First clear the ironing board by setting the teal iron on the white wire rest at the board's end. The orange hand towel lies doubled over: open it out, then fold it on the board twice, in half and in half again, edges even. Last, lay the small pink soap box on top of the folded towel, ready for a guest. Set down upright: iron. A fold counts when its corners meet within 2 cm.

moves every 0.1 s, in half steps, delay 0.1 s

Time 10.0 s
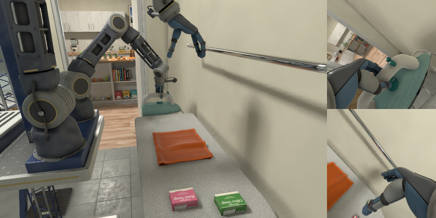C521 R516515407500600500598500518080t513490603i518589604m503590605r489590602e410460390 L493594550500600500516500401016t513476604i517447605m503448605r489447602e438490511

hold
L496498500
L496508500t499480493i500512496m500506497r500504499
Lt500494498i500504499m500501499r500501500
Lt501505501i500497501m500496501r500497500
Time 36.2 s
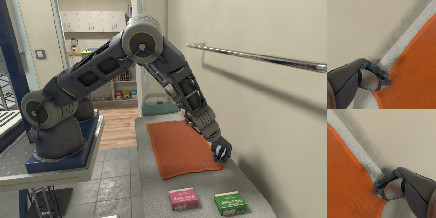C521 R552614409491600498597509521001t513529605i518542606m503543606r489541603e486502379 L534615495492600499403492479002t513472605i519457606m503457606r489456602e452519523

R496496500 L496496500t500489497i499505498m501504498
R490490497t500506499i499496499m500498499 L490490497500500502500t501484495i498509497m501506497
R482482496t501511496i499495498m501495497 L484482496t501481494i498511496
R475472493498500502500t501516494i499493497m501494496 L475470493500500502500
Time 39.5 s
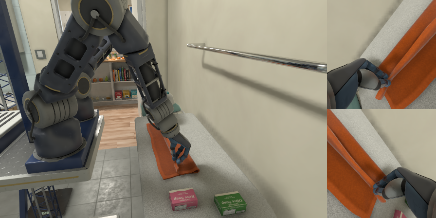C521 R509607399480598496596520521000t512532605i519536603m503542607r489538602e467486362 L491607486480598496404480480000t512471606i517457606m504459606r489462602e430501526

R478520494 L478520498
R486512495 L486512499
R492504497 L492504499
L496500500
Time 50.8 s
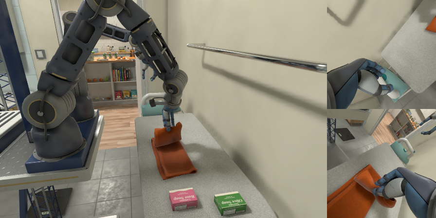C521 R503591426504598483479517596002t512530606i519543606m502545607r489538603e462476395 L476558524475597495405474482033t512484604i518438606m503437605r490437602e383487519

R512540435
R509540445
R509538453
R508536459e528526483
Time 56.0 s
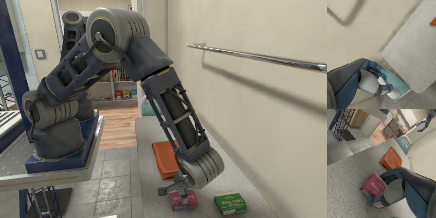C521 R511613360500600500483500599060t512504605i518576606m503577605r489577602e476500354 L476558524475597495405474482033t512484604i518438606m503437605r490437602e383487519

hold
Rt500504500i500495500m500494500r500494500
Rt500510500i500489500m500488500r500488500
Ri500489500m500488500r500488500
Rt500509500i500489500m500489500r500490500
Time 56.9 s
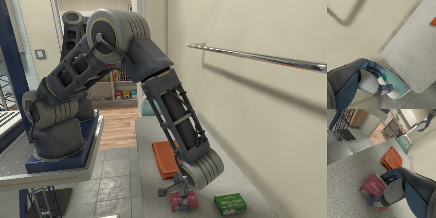C521 R511613360500600500483500599048t513506605i518566605m503567606r489566603e476500354 L476558524475597495405474482033t512484604i518438606m503437605r490437602e383487519

R498496500t500511499i500494500m500495500
R498486500i500493500
R498474500
R498458500e488474517
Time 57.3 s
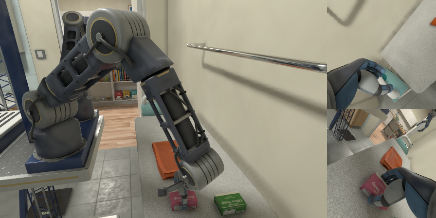C521 R511613360500600500483500599046t513508605i518567605m503567605r489567603e476500355 L476558524474597495405474482033t512484604i518438606m503437605r490437602e383487519

R498448500t499511499
R498452500
R498466500
R498482500
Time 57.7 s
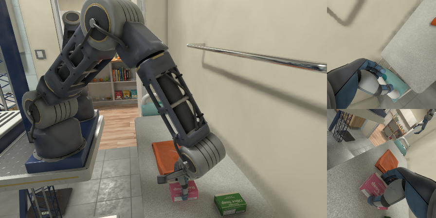C521 R511605360501600500483500599046t513508604i518566605m503567606r489567603e473494358 L476558524474597495405474482033t512484604i518438606m503437605r490437602e383487519

hold
hold
R496496520
R494496542500498500500
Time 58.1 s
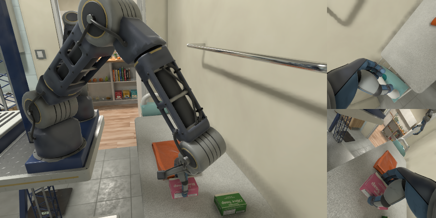C521 R511602360500600500483500599046t512508604i518566605m503567606r489567603e472493358 L476558524474597495405474482033t512484604i518438606m503437605r490437602e383487519

R493496570
R491496588500498500500
R488494597500498500500
R488494597500496500500
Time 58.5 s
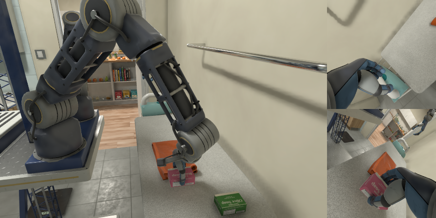C521 R510601373500600500482500598046t512508604i518566605m503567606r489567603e472490364 L476558524474597495405474482033t512484604i518438606m503437605r490437602e383487519

R488494597e501484548
R489494595
R489498589500498500500
R490506577
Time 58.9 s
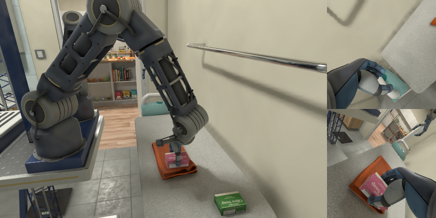C521 R508601391500600500480500598046t512508604i518566605m503567606r489567603e472486373 L476558524474597495405474482033t512484604i518438606m503437605r490437602e383486519

R490518559
R490526541
R491526525
R495522514
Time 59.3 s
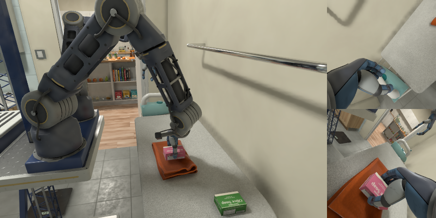C521 R506604407500600499479501598046t512508604i518566605m503567606r489567603e474487378 L476558524474597495405474482033t512484604i518438606m503437605r490437602e383486519

R498516504
R498510500
R498504500
hold
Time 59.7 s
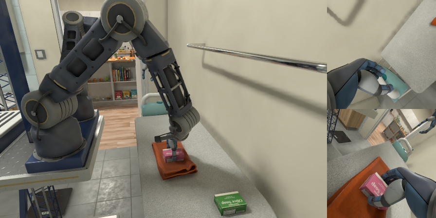C521 R506608409500600499479501598046t512508604i518566605m503567606r489567603e476490378 L476558524475597495405474482033t512484604i518438606m503437605r490437602e383486519

hold
Rt500508500i500496500m500497499
Rt500503500i500499500m500499500r500499500
Rt500499500i500501500m500501500r500501500
Rt500497500i500503500m500504500r500504500
Rt500495500i500505500m500506500r500506500
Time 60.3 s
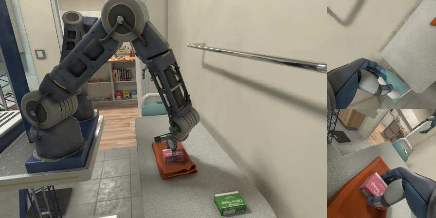C521 R506608409500600500479500598048t512506605i518567606m503567606r489567603e477490377 L476558524475597495405474482033t512484604i518438606m503437605r490437602e383486519

Rt500492500i500510500m500509500r500509500
Rt500496500i500508500
Rt500499500
R498498498i500501500
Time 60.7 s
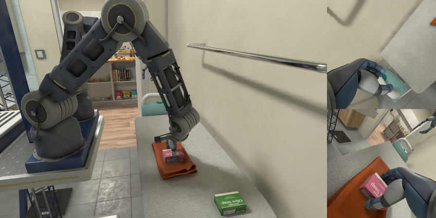C521 R506608409500600500479500598063t512500605i518577606m503576606r489576603e477490377 L476558524475597495405474482033t512484604i518438606m503437605r490437602e383486519

R498490498
R498478498t500501500
R498460498
R498442496500502500500
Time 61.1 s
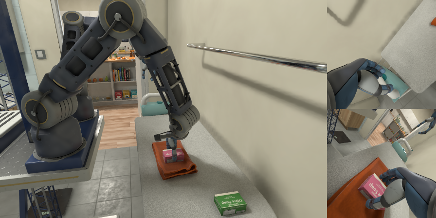C521 R506606409500600500479500598063t512501605i518577606m503577606r489577603e475489378 L476558524474597495405474482033t512484604i518438606m503437605r490437602e383486519

R497428488500508500500
R498420478500514500500
R499412468500520500500
R498408462502524500500
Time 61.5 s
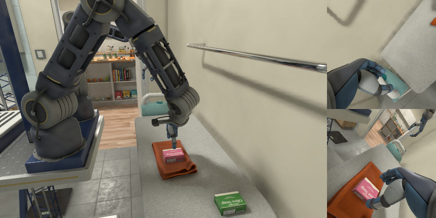C521 R506590406500600500486500599062t512502605i518577606m503577606r489577603e466480379 L476558524474597495405474482033t512484604i518438606m503437605r490437602e383486519

R496410461502526500500
R496418463500524500500
R497436472500518500500
R498458482500512500500
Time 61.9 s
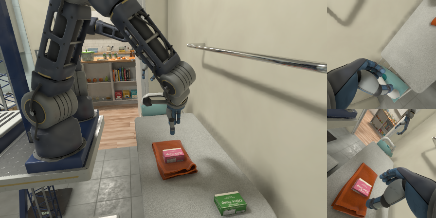C521 R506572398501600500504500600062t512502605i518577606m503577606r489577603e451470379 L475558524474597495405474482033t512484604i518438606m503437605r490437602e383486519

R499480490
hold
hold
hold
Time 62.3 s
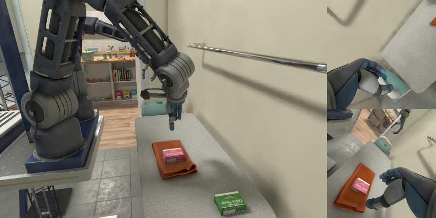C521 R506569396500600500508500600062t512502605i518577606m503577606r489577603e447468380 L476558524474597495405474482033t512484604i518438606m503437605r490437602e384486519

R498498500
hold
hold
hold
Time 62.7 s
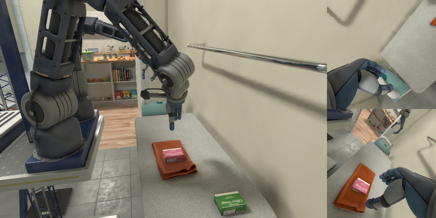C521 R506569396500600500508500600062t512502605i518577606m503577606r489577603e447468380 L476558524475597495405474482033t512484604i518438606m503437605r490437602e383486519

hold
hold
hold
hold
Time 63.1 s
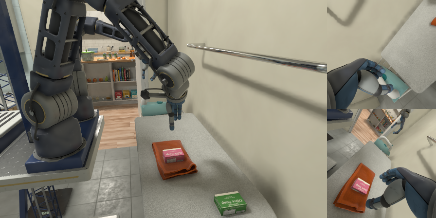C521 R506569396500600500508500600062t512502605i518577606m503577606r489577603e447468380 L476558524475597495405474482033t512484604i518438606m503437605r490437602e383486519

done
